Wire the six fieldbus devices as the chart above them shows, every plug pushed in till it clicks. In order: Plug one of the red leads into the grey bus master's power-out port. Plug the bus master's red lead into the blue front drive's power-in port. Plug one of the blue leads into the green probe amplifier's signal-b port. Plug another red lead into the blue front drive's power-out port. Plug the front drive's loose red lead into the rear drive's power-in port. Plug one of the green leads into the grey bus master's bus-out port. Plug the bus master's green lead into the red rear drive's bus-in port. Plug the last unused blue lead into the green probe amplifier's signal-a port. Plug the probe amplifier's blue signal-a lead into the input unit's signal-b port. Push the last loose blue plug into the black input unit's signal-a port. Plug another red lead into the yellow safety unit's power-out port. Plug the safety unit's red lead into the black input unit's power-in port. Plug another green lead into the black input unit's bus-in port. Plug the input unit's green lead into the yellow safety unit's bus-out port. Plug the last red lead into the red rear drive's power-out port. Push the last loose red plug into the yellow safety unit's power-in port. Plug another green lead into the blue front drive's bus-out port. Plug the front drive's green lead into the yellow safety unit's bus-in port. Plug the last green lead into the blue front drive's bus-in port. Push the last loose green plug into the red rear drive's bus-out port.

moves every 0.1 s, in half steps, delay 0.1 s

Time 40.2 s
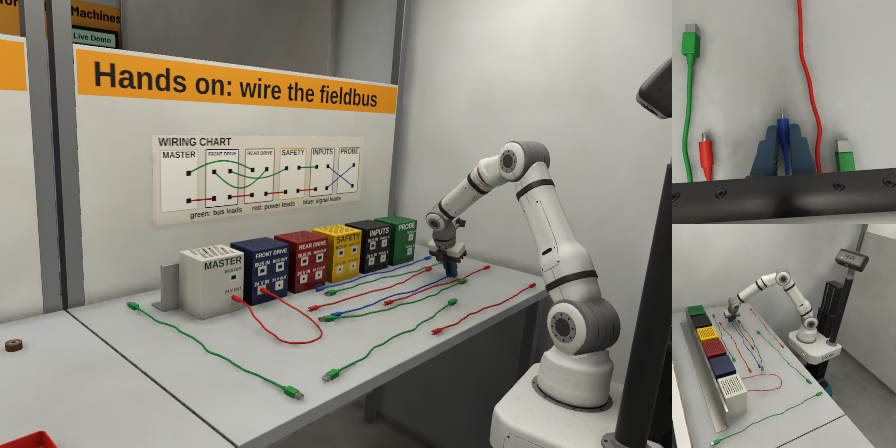C512 R602626656532588534572500431011e616523566

R508458503500492500500
R519444511500482500500
R531444520500472500500
R542454527500466500500
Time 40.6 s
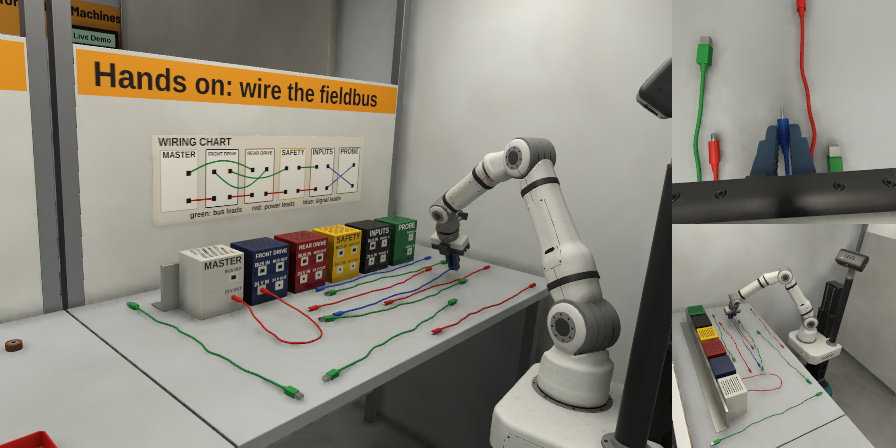C512 R605617658529588537579500439011e621519561

R548468530500464500500
R550482534500464498500
R550490534502464498500
R548494532502464500500
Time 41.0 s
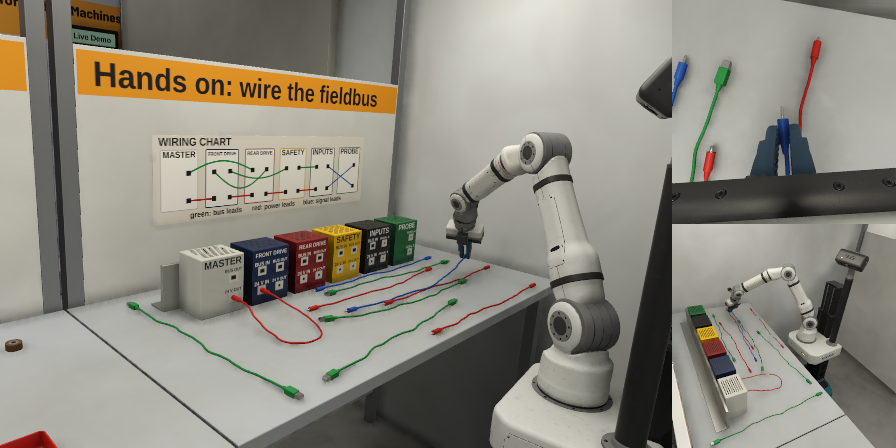C512 R615611665518588543593500462011e628517560

R542496531500464500500
R518498529500464500500
R492498521500464500500
R469498508500464498500
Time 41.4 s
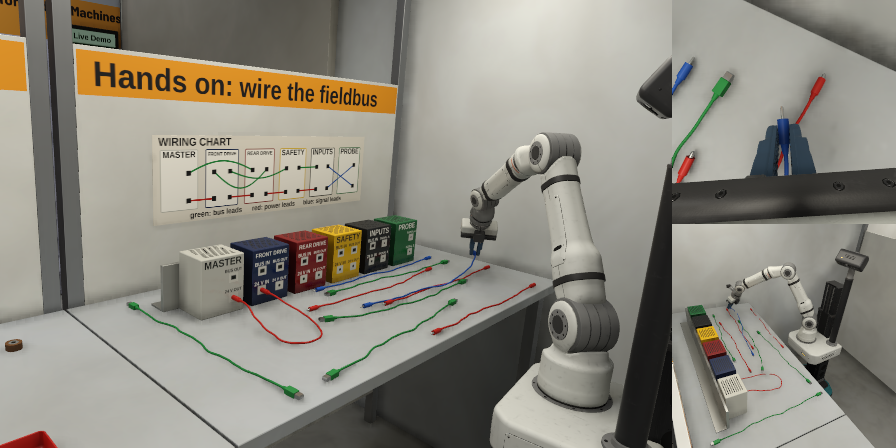C512 R621610671505588547599500489011e632517562

R456498495500462500500
R449500488500462500500
R447500488500464500500
R446502492500464500500
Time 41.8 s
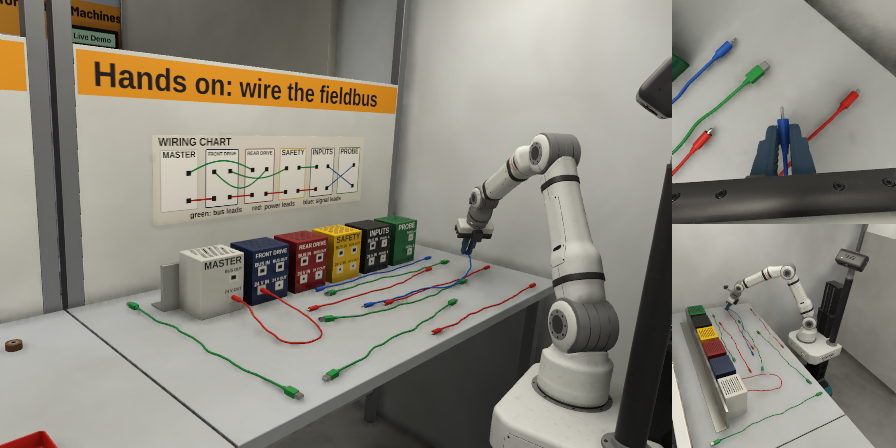C512 R612610670492588546599500517011e631517561

R446506496500464500500
R444508500500464500500
R444508504500464500500
R445514512498464502500
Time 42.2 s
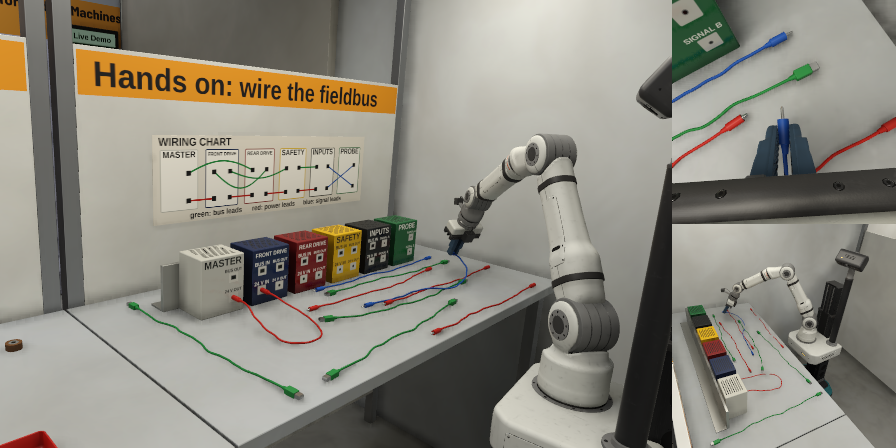C512 R600611670481588543590499543011e629519564

R446518522500464502500
R445522534500464500500
R449522540500466500500
R457518541500476500500
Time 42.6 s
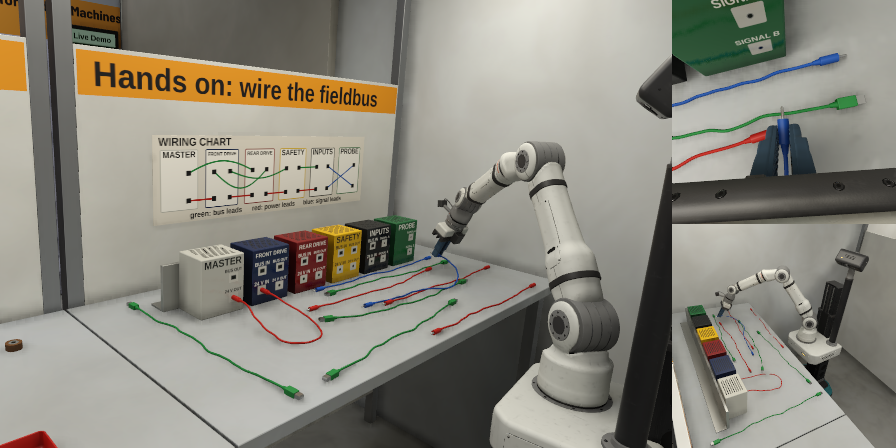C512 R588616675470589535576500565011e625527574

R463510535500484500500
R470504528
R478502520
R489500509
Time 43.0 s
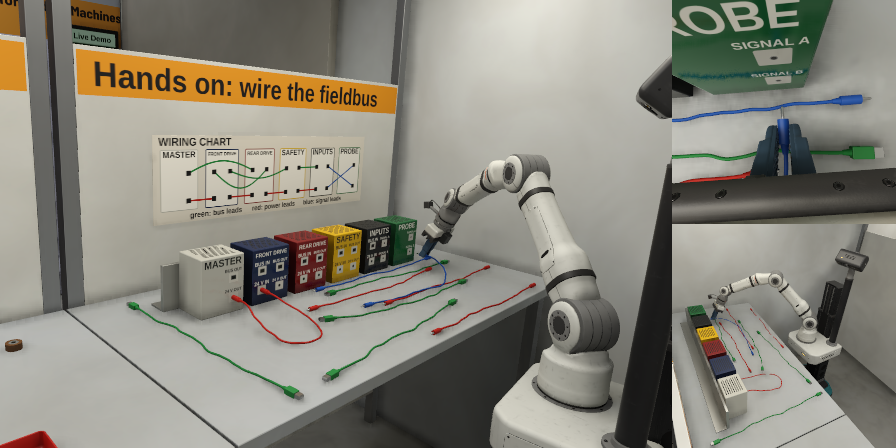C512 R580618683466589532568500573011e622533580

hold
R500498500
hold
hold
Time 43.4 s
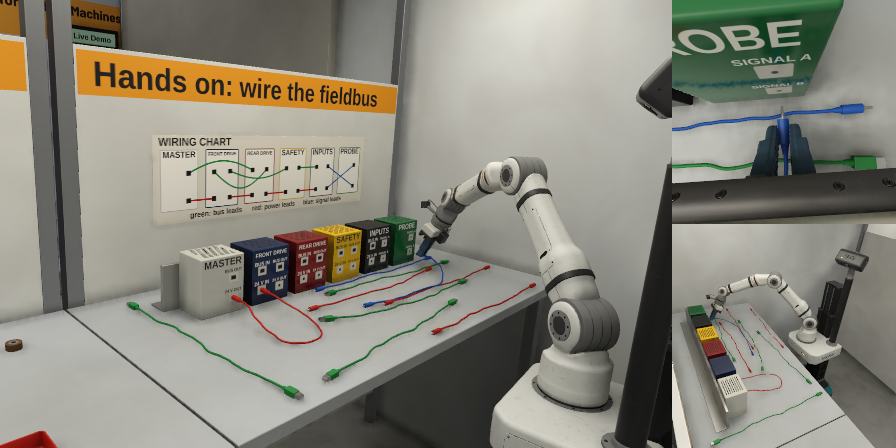C512 R579618683466589532569500573011e622533581

R494498504
R487498509
R483500513
R485500517
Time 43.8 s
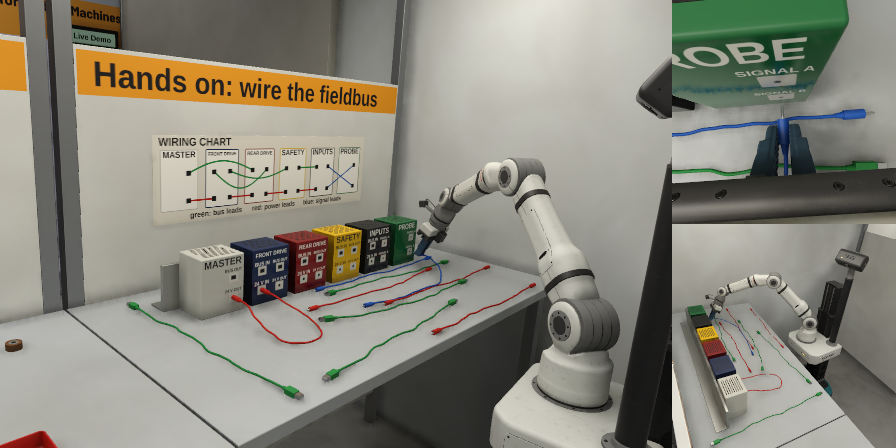C512 R577618685466589532569500573011e621535582

R485498517
R483498515
R483500517
R487500513
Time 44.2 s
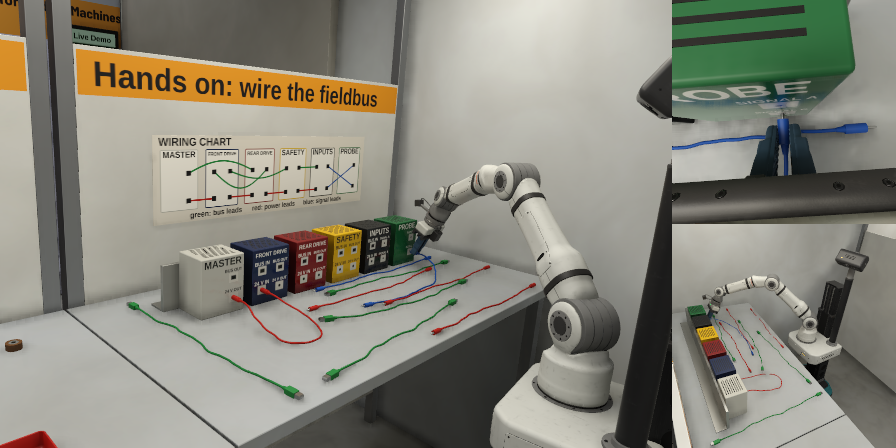C512 R574617688467589531569500573011e619538585

R489500511
R489500511504500502500
R491500509
R489500511
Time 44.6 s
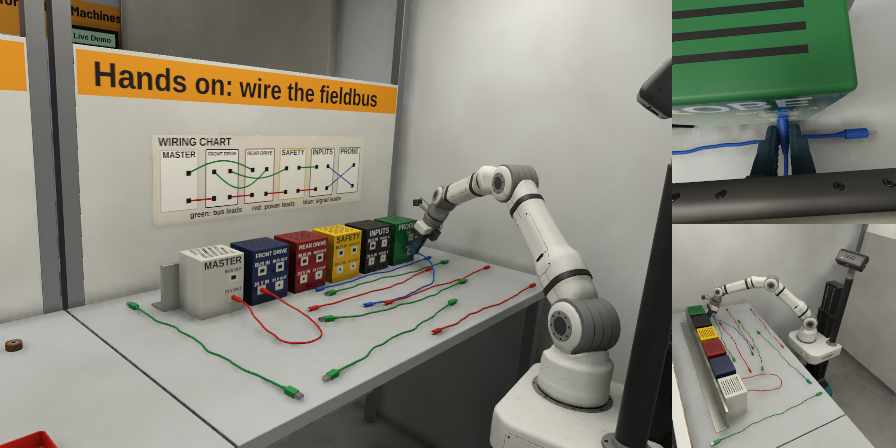C512 R573617688467589531568500573011e619539585

hold
R487500513
hold
R485500515
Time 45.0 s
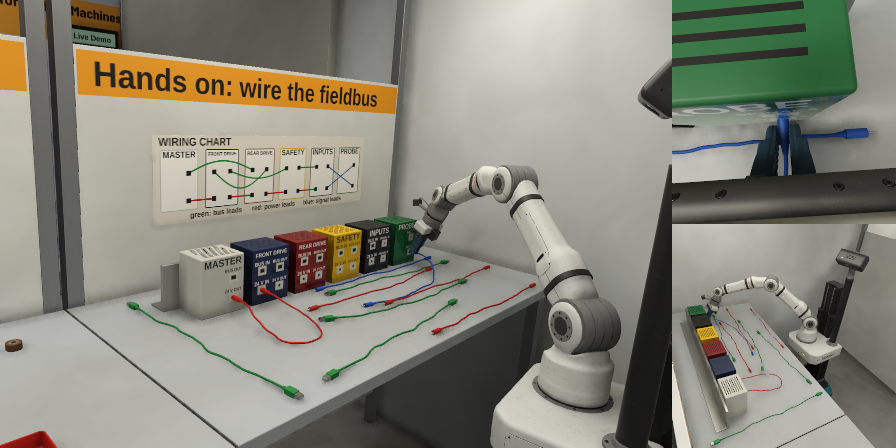C512 R573617688467589530568500573011e618540586

hold
hold
R498502502502500502500
R500500502504500502517
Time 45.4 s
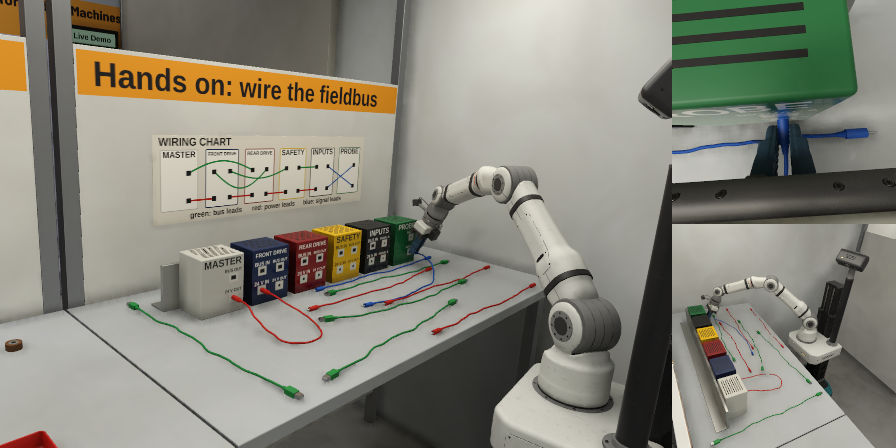C512 R573617688467590530568501573011e618539585

R500500502504500502500
hold
hold
R502496498
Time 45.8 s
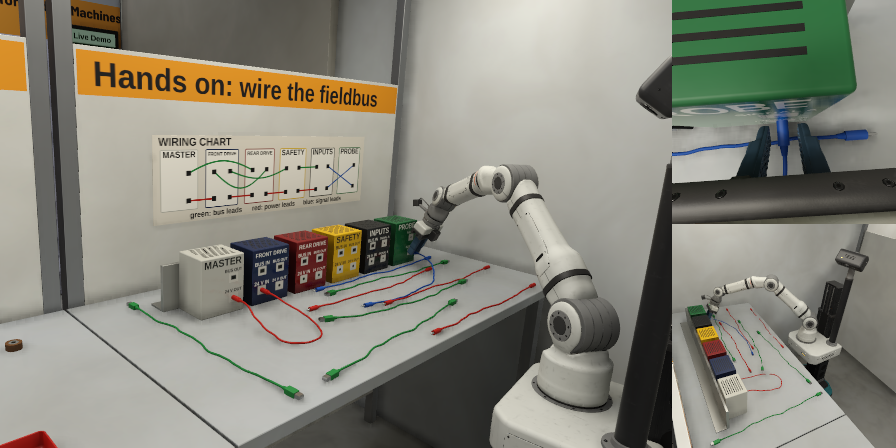C512 R573618689466589532568500573028e619539585

R509482491
R514466479
R507456460500496500500
R492456441500488500500
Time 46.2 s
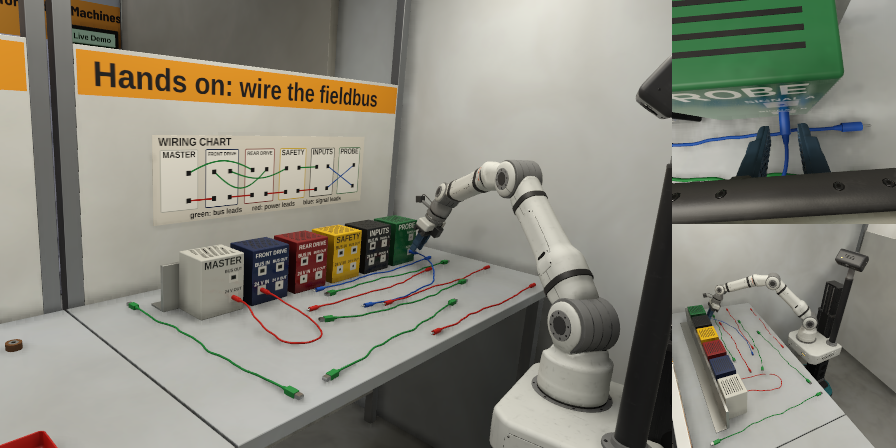C512 R575611684466589531568500574028e620533580

R472466424500482500500
R454480414500478500500
R442492411500474500500
R438498411500470500500
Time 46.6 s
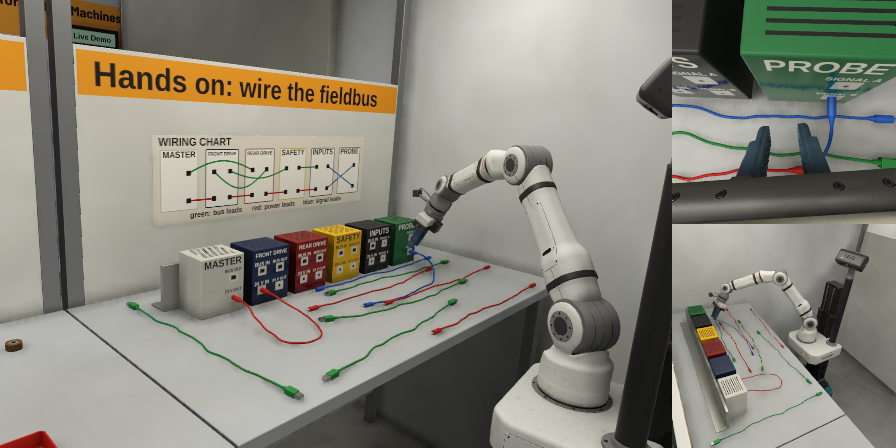C512 R566607666461588526555499584028e619524569

R438498413498468500500
R438500413498466500500
R436502413498466500500
R436500413500464500500
